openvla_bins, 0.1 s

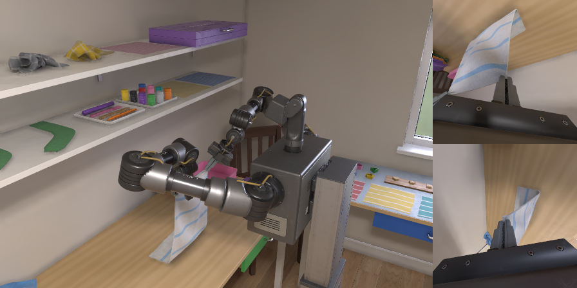R -40 111 1827, -60 72 35, 79 58 17, 2. L -170 197 1613, -26 54 80, -95 0 -31, 3. Base. Camera 1152, 2 -92 -38

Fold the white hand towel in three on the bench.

135 137 127 127 132 122 1 134 137 128 121 129 126 4 128 128 128
